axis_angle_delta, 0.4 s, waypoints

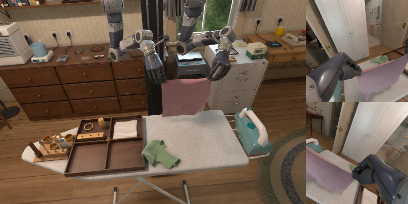R 376 7 1158, 20 25 -95, 97 6 22, 0, tips 16 42 124, 23 50 126, 4 46 125, -13 47 121, -28 49 109. L 376 242 1157, 19 -48 -86, -97 3 -24, 0, tips 14 -44 125, 23 -50 126, 4 -52 126, -13 -47 121, -27 -49 110. Base. Camera 1123 -77 1649, -77 3 -64, 8 100 -5

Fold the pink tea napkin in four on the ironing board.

right position: -1.1 2.7 -0.8; rotation: -0.38 0.13 0.92 0.7; thumb: 0.1 1.8 -0.8; index: -0.3 -1.2 -0.6; middle: 0.1 -0.5 -0.2; ring: 0.0 0.0 0.0; little: 0.0 0.1 0.0
left position: -1.1 3.0 -0.7; rotation: 0.84 -0.05 -0.54 2.1; thumb: 0.3 -2.2 -0.8; index: -0.2 1.1 -0.4; middle: 0.1 0.6 -0.3; ring: 0.0 0.0 0.0; little: 0.0 0.0 0.0
